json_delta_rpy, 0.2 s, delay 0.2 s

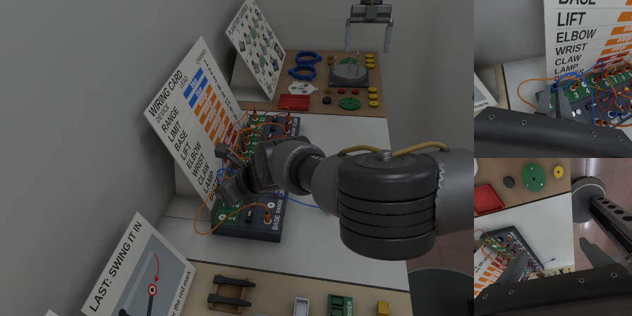R 381 -391 244, 0 42 -91, -100 0 0, 100. L 693 159 128, 62 -36 -70, -49 -87 1, 11. Base. Camera 469 762 739, 23 -75 -63, -97 -23 -8

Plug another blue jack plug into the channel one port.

{"left": {"position": {"x": 0.0, "y": 0.5, "z": -17.8}, "grip": 0.00}}
